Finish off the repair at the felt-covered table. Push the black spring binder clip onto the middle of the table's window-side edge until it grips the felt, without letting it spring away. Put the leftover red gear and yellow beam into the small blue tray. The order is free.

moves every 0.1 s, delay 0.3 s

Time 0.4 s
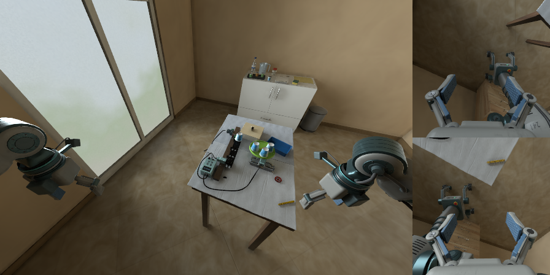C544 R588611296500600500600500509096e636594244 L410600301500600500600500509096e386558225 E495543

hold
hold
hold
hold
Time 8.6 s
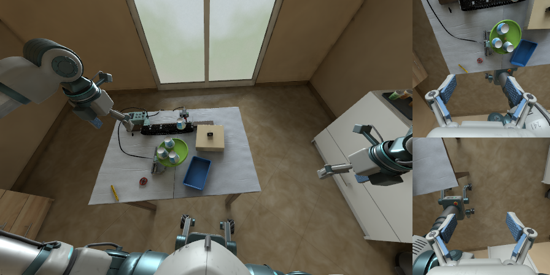C558 R597606281500600500600500490096e635589222 L424595319500600500600500490096e386554249 E506557

hold
hold
hold
L495507494500497500496e491508501
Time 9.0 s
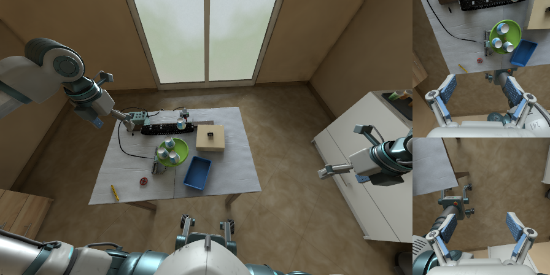C558 R598606281500600500600500490096e636589221 L425595319500600500600500490096e387554249 E506557

L489517488500493500487e480517498
L482528482500490500500e474522491
L478534477500487500487
L477537476500486500500
L478538476500486500489
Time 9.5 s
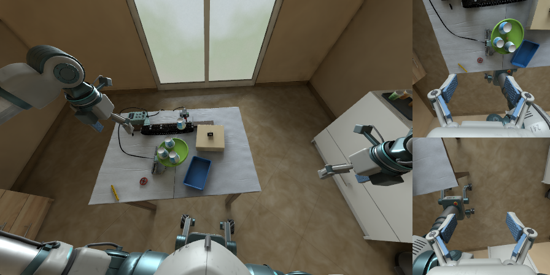C558 R598607281500600500600500490096e636589221 L423599317500600500600500495086e382557248 E506557

L478538478500486500500
L477537479500485500490
L476537477499485500500
L476536475499486500490
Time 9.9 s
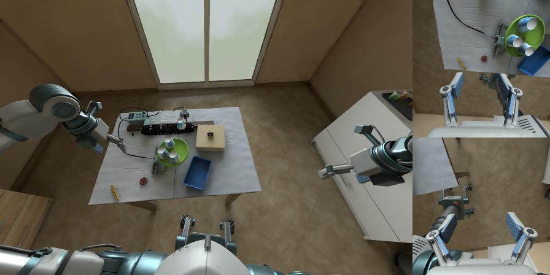C558 R598606281500600500600500490096e636589221 L414615307500600500599500515066e370568240 E506557

L479533477500487501500e481548485
L483530481500489501500e492520479
L483529481499489501491e501490470
L479532477499487501500
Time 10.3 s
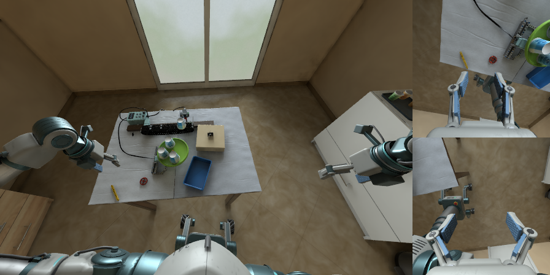C558 R598606281500600500600500490096e636589221 L404631298501600500593499536048e359588232 E506557

L479532477500487501494
L484526481500490500500
L489518487500493500500
L495507494
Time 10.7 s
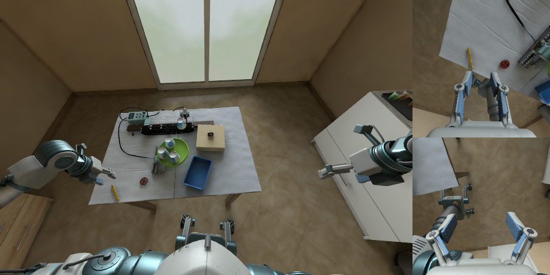C558 R598606281500600500600500490096e637589221 L397646290500600500585500552038e358589219 E506557

hold
hold
hold
hold
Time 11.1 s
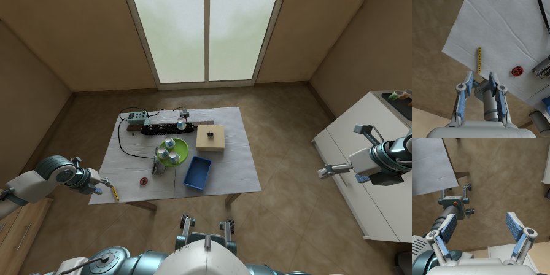C558 R598606281500600500600500490096e636589222 L392655285500600500579500561033e360585212 E506557

L500498499
L500497499
hold
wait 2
L499508498
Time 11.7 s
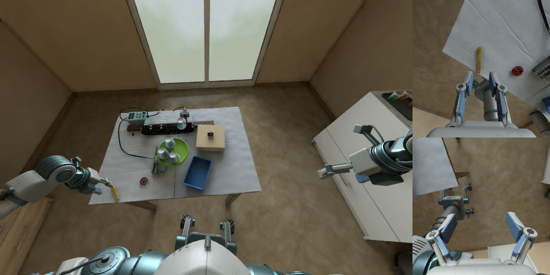C558 R598606281500600500600500490096e636589222 L392654285500600500579500561033e360585212 E506557

L498519498
L497529498
L497535499500499500495
L497534499
L498527499500500500494
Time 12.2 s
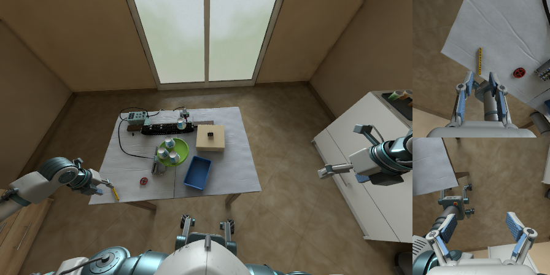C558 R598606281500600500600500490096e636589222 L391659284500600500579500561033e360585213 E506557

L500518498
L500510498
L500504498
hold
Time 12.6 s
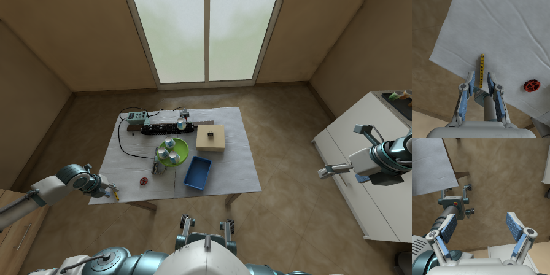C558 R598606281500600500600500490096e636589222 L390673284500600499579500562024e359588217 E506557

hold
L500499499500500500475
hold
hold
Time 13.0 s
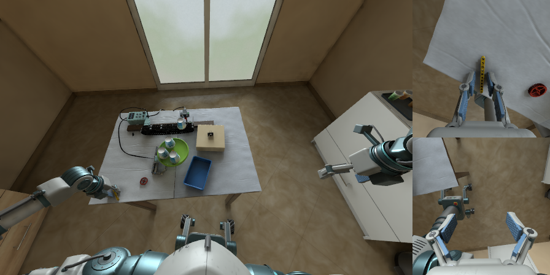C558 R598606281500600500600500490096e636589222 L390676284500600500579500562024e358589218 E506557

hold
hold
hold
L501487499
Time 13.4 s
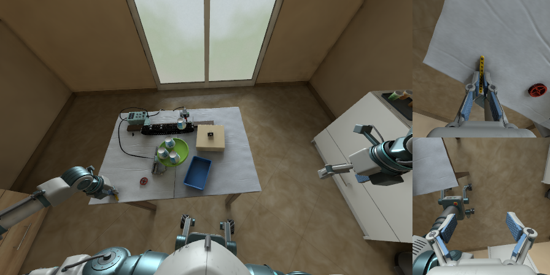C558 R598606281500600500600500490096e636589222 L390676284500600500579500562006e358589218 E506557

L502474500
L506461501500501500500
L513455503500503500500
L528462507500508500500e494514514
L541476511500512500500
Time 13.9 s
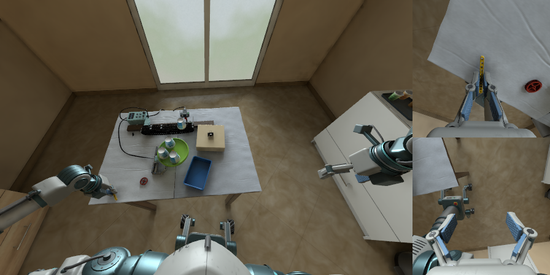C558 R598606281500600500600500490096e637589222 L391671284500600500579500562006e359587216 E506557

L541486511500512500500
L533492509499510499500
L528493508499508499500
L529493508500508499500e506590560
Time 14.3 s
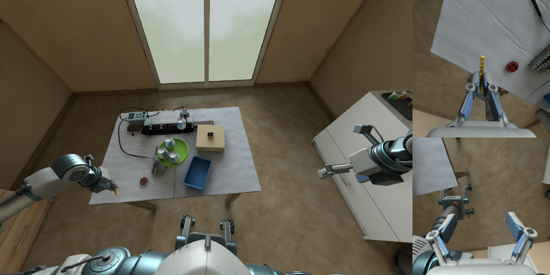C558 R598606281500600500600500490096e636589222 L401656288499600500585500553006e357592221 E506557

L533493508500509500500e519580566
L538491509500511501500e525545565
L544488510500512501500e527513561
L549487512500513500500e530495558
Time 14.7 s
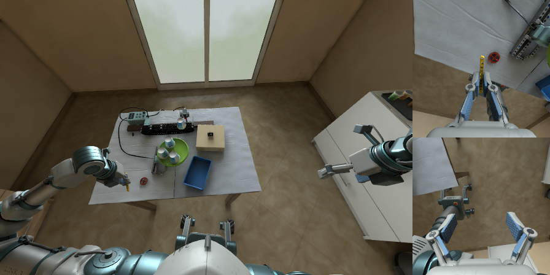C558 R598606281500600500600500490096e636589222 L415653291501600500591499541006e356619241 E506557

L551487512500515499500e533489554
L552487512500515499500e534483549
L551489513501514499500e537479544
L551491515501515499500e536476538
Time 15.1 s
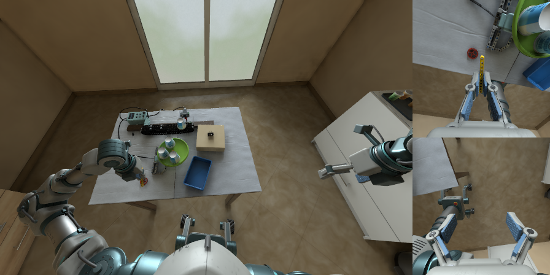C558 R598606281500600500600500490096e636589221 L433648296499600500597501525006e368629268 E506557

L552496515500515498500e537475533
L552503514500515498500e538475528
L552510514500515498500e538476524
L551515514501514498500e540485522
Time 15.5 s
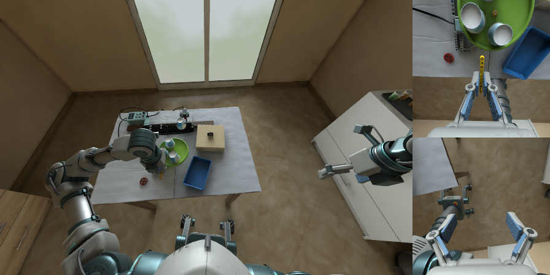C558 R598606281500600500600500490096e636589221 L455644302498600500600502502006e383619287 E506557

L543514511501512498500e535497518
L532511508501510498500
L518506505500506498500
L507503501
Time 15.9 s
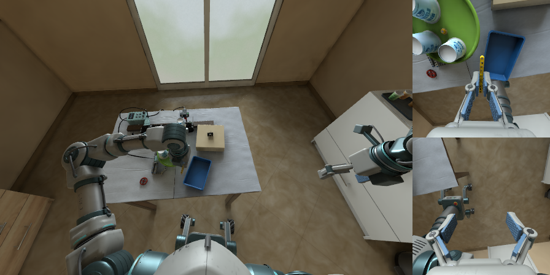C558 R598607281500600500600500490096e636589221 L477648309498600500598501481006e400609299 E506557

hold
hold
hold
hold
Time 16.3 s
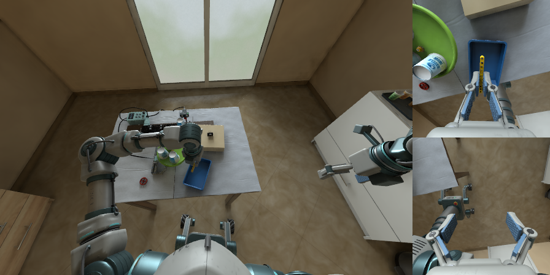C558 R598607281500600500600500490096e636589221 L486651311499600500596501472006e408610302 E506557

hold
hold
L498499499
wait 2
L499500499
L499508499
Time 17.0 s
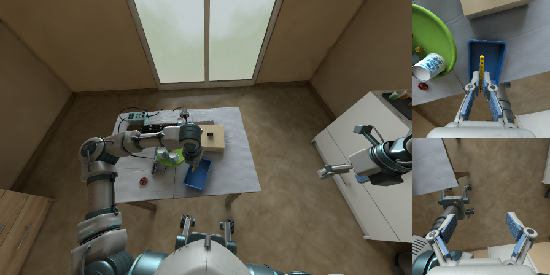C558 R598607281500600500600500490096e636589221 L486652311500600500596500472006e407611302 E506557

L498519499500501500500
L498530500
L498537500
L499537499
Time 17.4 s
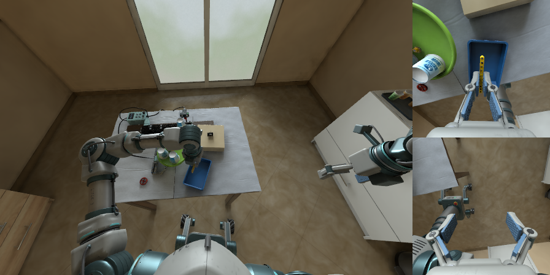C558 R598607281500600500600500490096e636589221 L486654311500600500596500471006e407612302 E506557

L499531499
L499520499
L499511498501500500515
L499504498501500500511
